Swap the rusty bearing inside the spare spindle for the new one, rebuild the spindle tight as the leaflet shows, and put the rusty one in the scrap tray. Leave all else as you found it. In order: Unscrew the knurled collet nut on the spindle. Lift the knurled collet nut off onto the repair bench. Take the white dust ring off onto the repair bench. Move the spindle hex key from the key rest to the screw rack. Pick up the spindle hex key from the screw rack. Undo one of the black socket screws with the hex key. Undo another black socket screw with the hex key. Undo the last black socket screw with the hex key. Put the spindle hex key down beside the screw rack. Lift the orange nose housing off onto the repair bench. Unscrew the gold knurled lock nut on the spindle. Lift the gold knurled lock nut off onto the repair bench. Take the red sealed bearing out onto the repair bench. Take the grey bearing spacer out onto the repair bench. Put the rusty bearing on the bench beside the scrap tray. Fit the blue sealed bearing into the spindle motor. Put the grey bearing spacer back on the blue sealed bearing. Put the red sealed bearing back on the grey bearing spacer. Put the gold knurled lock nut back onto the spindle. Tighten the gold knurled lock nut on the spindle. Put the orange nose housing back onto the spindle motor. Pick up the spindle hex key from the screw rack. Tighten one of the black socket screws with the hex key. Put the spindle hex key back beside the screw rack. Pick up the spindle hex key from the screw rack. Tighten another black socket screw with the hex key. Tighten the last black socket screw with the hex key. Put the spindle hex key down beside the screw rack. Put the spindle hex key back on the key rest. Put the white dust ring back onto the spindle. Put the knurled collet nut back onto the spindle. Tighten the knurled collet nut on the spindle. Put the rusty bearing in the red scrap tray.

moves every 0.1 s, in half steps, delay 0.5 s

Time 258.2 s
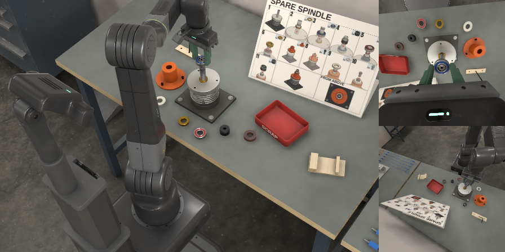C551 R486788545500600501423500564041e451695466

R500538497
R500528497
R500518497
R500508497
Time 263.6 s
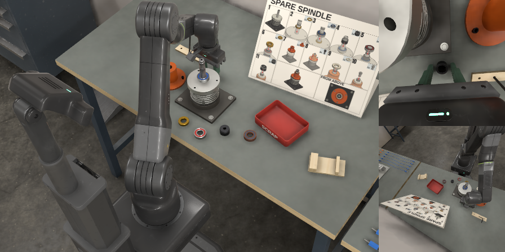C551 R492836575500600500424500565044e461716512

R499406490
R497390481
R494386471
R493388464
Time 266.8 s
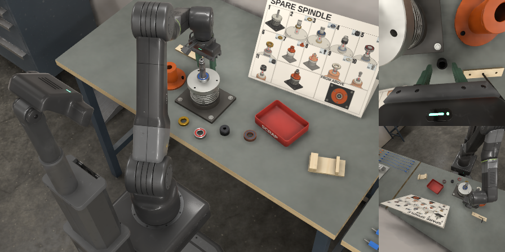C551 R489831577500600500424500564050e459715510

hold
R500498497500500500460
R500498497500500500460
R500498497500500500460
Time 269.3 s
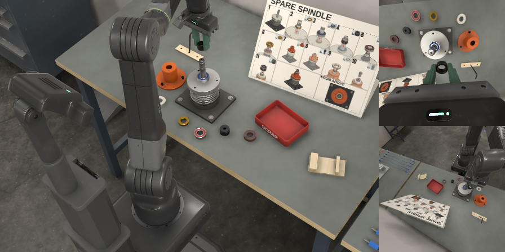C551 R487780553500600501423499564029e452697473

hold
hold
hold
R502508499
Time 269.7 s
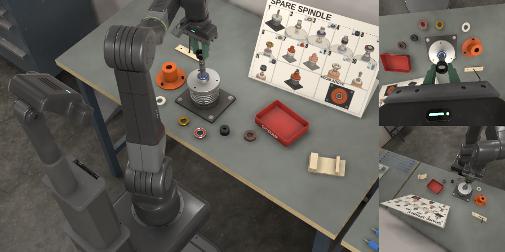C551 R486781544500600500423500564029e450695464

R502516499
R500516500
R500512500
hold
hold
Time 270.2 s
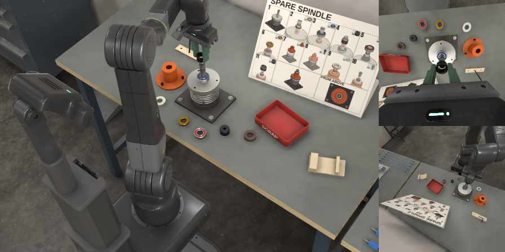C551 R486784544500600500423500564029e450695465

R500504500
hold
R498504501
R497504500
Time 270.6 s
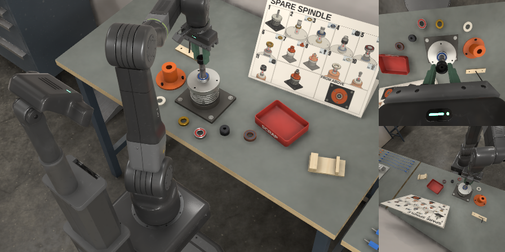C551 R487787544500600500423500564029e451695466

R496500495
R498498494
R499498493
hold
R500498494
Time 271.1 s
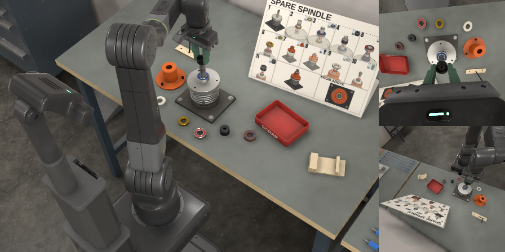C551 R487787545500600500423500564029e451695466

R502498496
R503498497
R502498499
R500498500
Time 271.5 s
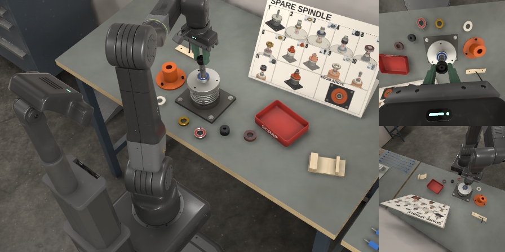C551 R487787545500600501423500564029e451695466

hold
R499498498
R499498496
hold
hold
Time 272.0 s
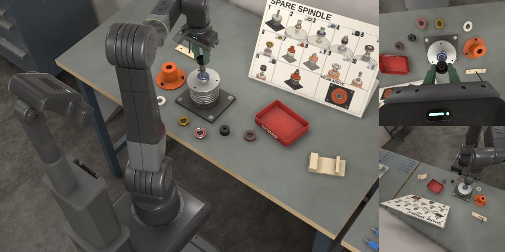C551 R487787545500600500423500564029e451695466

R499518496
R499536496
R499546496
R499546496
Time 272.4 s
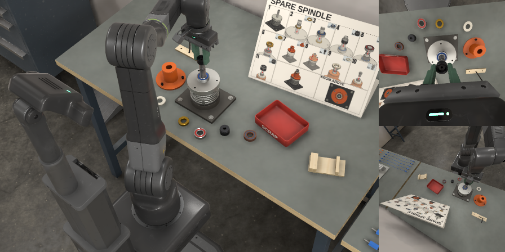C551 R487787545500600500423500564029e451695466

R499544496
R499542496
R499534496
R499522496
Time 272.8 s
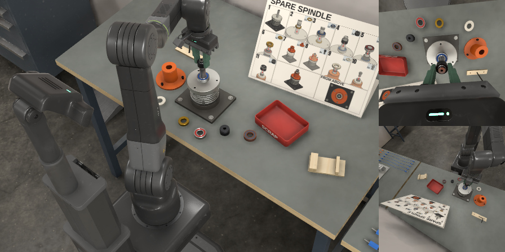C551 R487792545500600500423500564029e451696467

R499510496
hold
hold
R500498497
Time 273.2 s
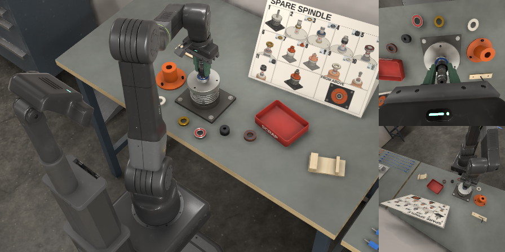C551 R487801545500600500423500564029e452696472

hold
hold
hold
R500498497500500500529
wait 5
R499490498
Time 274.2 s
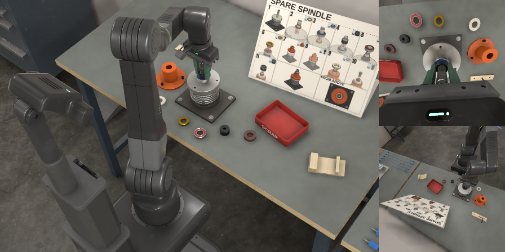C551 R487804545500600500423500564029e452697473

R499468498
R499442498
R500418497
R500412494
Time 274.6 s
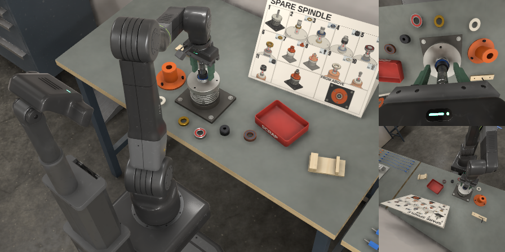C551 R487803544500600500423500564058e452697473

R500428487
R495456473
R491488450
R489520425
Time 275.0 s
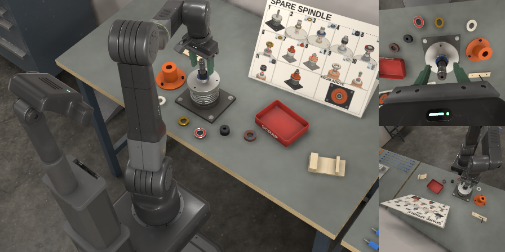C551 R487797545500600500423500564058e452696470

R488548411500502500500
R488570411
R489582415
R488590424
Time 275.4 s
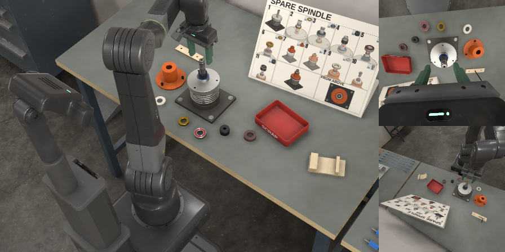C551 R486782540500600500423500564058e450695462

R490598432
R493600446
R495594463
R496582477
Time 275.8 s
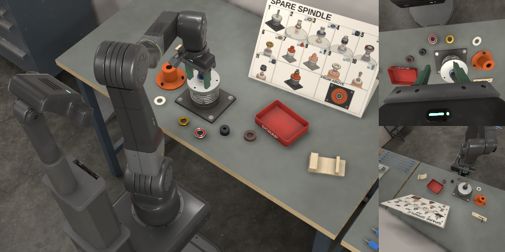C551 R483794522500600501424499565058e447693449

R498562488
R500540497
R500518500
hold
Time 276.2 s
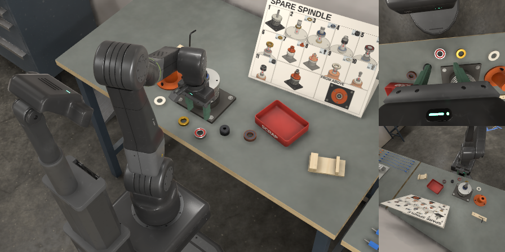C551 R482815509500600500424500565058e447693449

hold
hold
hold
R500500503
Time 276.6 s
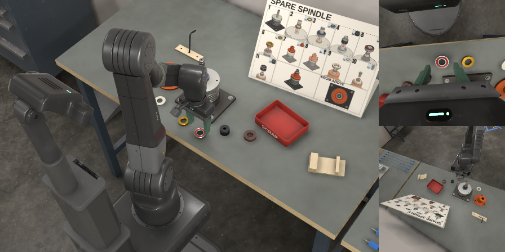C551 R481827507500600500424500565058e450694460

hold
hold
hold
R502522499
R502540499
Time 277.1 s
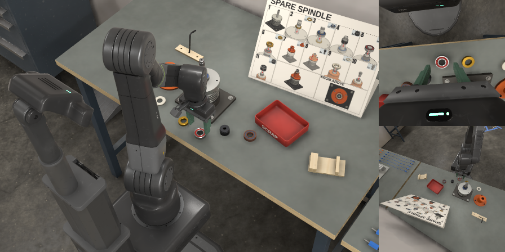C551 R481827507500600500424500565058e450694460

R500542500499500498500
R499532498
R499518498
hold
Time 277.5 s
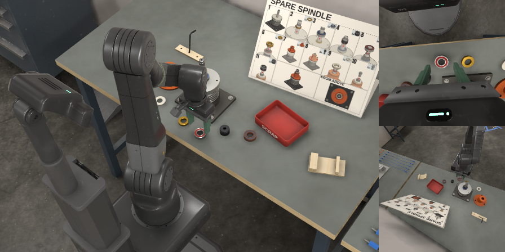C551 R481827507500600500424500565058e450694461

hold
hold
hold
R502500499500500500460
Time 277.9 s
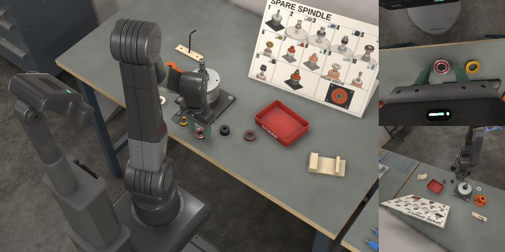C551 R481835507501600500424501565058e453696470

R502500499500500500460
R500500500500500500460
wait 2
R500500497500500500460
R500500497500500500490
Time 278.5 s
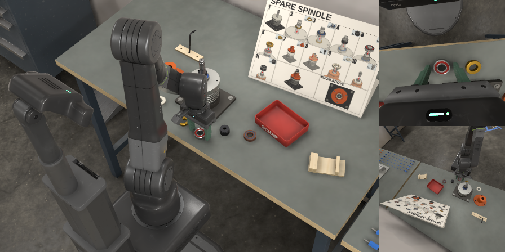C551 R481836507501600500424501565058e453696471

R500500500500500500490
R500494500500500500490
R500472500
R500446500
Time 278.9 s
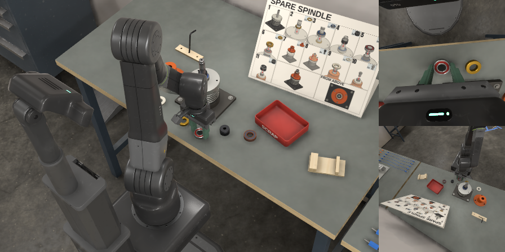C551 R481836507501600500424501565041e453697471

R501416507
R503396516
R505386527
R505386537
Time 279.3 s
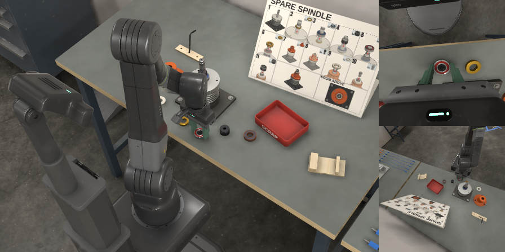C551 R481835507501600500424501565041e453696471

R507390552
R509396560
R511404572
R512412579
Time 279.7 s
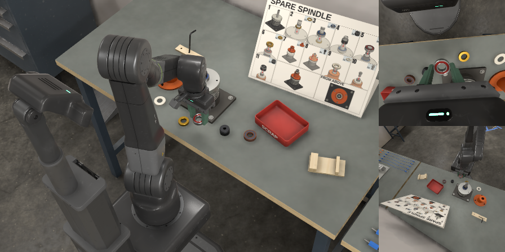C551 R482816510501600500424501565041e448694454

R513428586500498503500
R511446585
R511476572
R508504556
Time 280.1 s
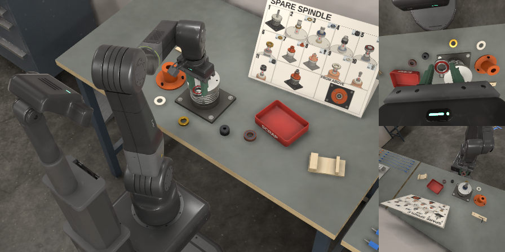C551 R483795519501600500424501565041e446693446

R506524532
R502532512
R500522500
hold
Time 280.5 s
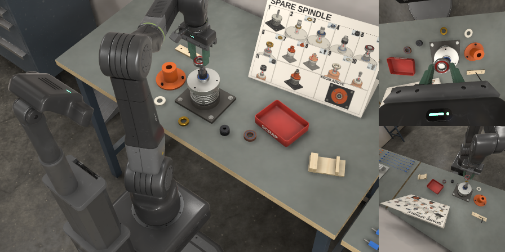C551 R486778539500600499423500564041e448694456

hold
hold
hold
R500500497
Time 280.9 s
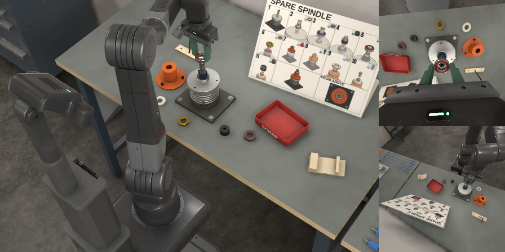C551 R487784545499600499423500564041e450695465

R499500496
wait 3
R500506500
R501512502
R501516502
R502512499
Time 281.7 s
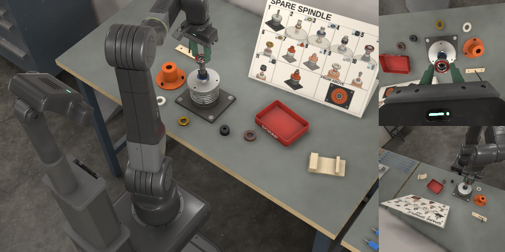C551 R486784544500600500423500564041e450695465

R502506499
hold
hold
hold
R500518500
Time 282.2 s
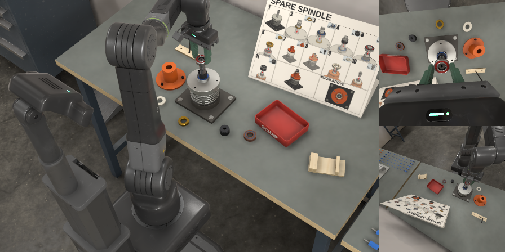C551 R487786545500600500423500564041e451695466

R500536500
R502546499
R502544499
R502534499
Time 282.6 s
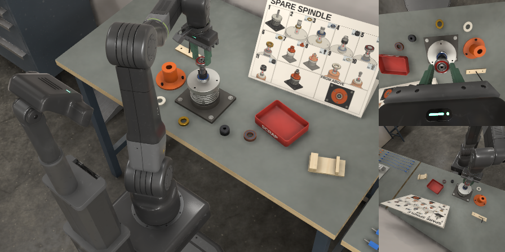C551 R487787545499600500423500564041e451695467

R500522500
R502510499
hold
hold
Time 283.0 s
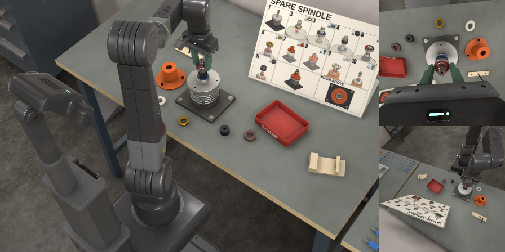C551 R487794545500600500423500564041e451696469

R500500500
hold
hold
hold
hold
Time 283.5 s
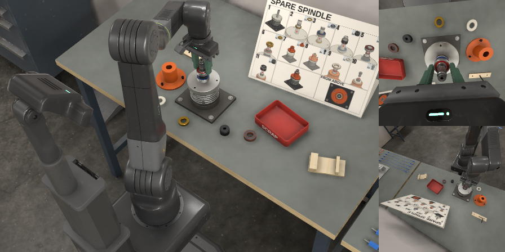C551 R487798545500600500423500564041e452696471

hold
hold
hold
R500500500500500500514
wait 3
R500494497
R500474497
R500452497
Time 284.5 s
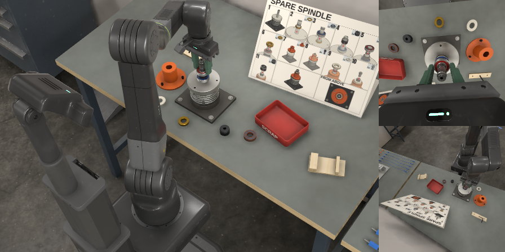C551 R487798545500600500423500564041e452696471

R500438497
R499440496
R491460489
R482490479
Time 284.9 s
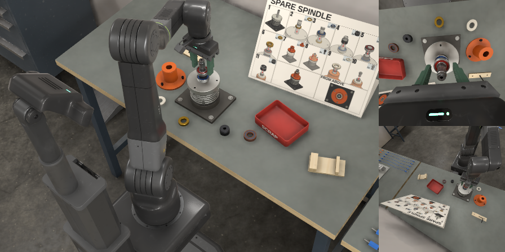C551 R487797545500600499423500564055e452696471

R468526462
R457556450
R451578442
R450590440502502499500
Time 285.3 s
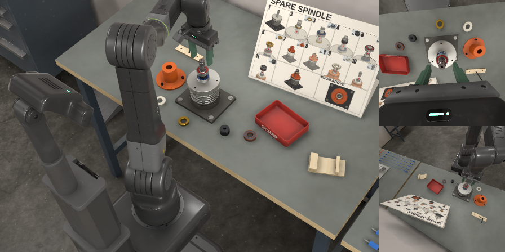C551 R487787545500600500423500564055e451695466

R455596444
R460598450
R468596462
R477586473
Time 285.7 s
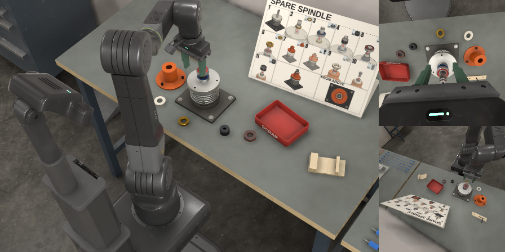C551 R480791537500600500423500564055e449694460

R489566483
R496546493
R499522498
R500506500
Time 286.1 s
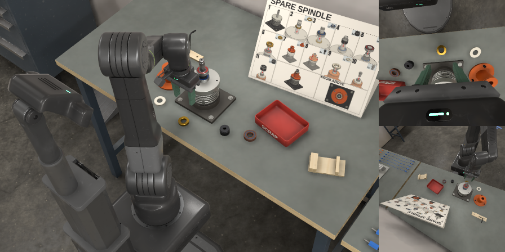C551 R471811526501600500424500565055e447694458

hold
hold
R500520497
R500540497
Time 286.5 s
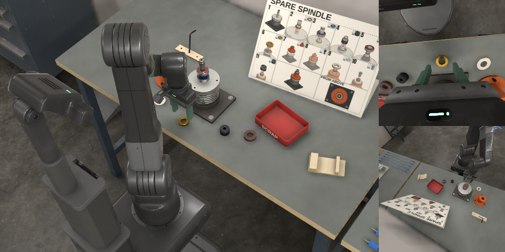C551 R467827522500600500424500565055e447695468

R502542499
R502532499
R500518497
hold
hold
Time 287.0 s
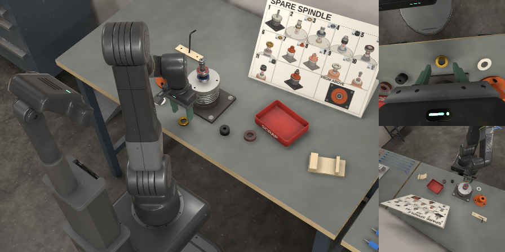C551 R467828522500600500424500565055e448696470

hold
R500498500500498500460
R500498500500500500460
R500500500500500500460
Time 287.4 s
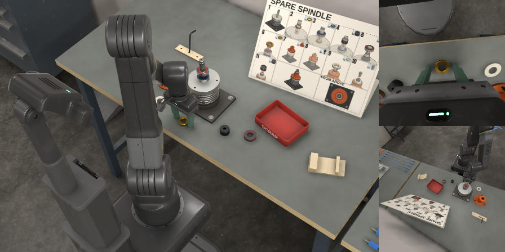C551 R468836522500600500424500565055e448698478

hold
R502500499500500500460
R502498499500500500490
R500498497500500500490
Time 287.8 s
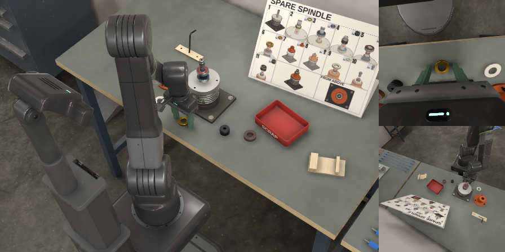C551 R467836522500600500423500564055e448698478

R499498498500500500490
R500486500500492500500
R502460499500480500500
R503434497500456500500
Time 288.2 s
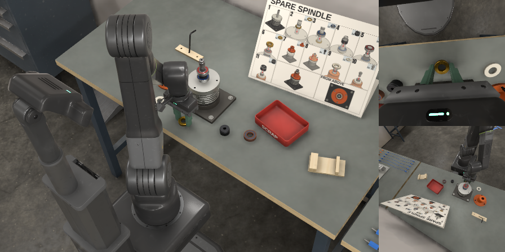C551 R468836522500600500424500565037e448698478

R504420499500426500500
R506420500500408500500
R507426499500404500500
R508432501498402501500
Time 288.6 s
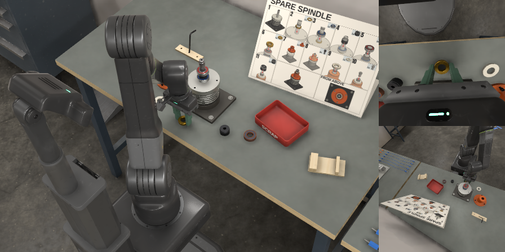C551 R467835522500600500422500563037e448698477

R511436504498402501500
R512438508500402500500
R513440510500402497500
R516442513499402498500
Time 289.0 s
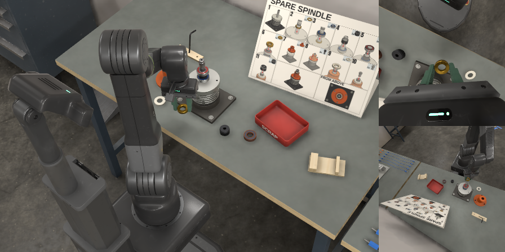C551 R468817522500600501400500510037e447694461

R517446517500402500500
R520448520500402500500
R521450524500402500500
R523452530500402500500
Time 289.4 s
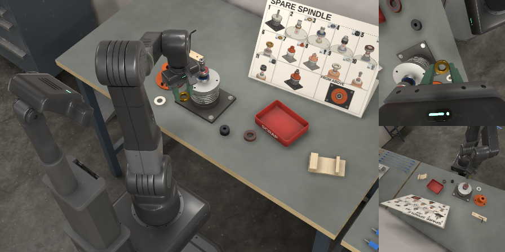C551 R470805522499600500414499449037e446694451

R528454536500404500500
R531458542500404500500
R534462550500402500500
R534472553500410500500
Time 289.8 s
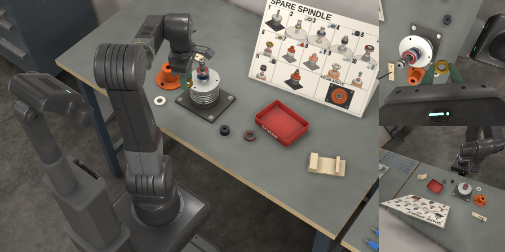C551 R474792527500600500479500402037e446693448

R531488549500426500500
R524508535500444500500
R513526518502464499500
R505526506503482500500
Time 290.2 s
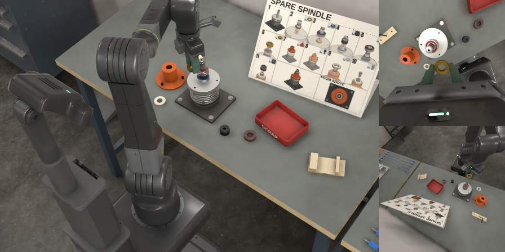C551 R480782535500600500549500413037e447694453

R500512500
R500502497500498500500
hold
hold
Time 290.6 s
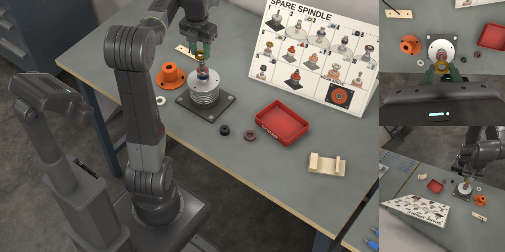C551 R486781544500600499585500448037e450695463

R499508498
R497516497
R499516498
R499512498
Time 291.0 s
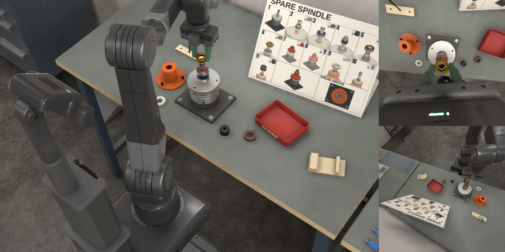C551 R487784545500600500588500452037e450695465

hold
R500502497
hold
hold
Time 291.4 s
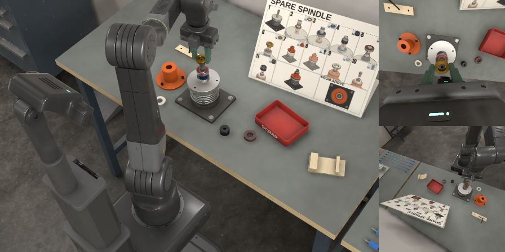C551 R486787545500600500588500452037e451695466

R500512500
R500526500
R499530498
R500526497
R500520497
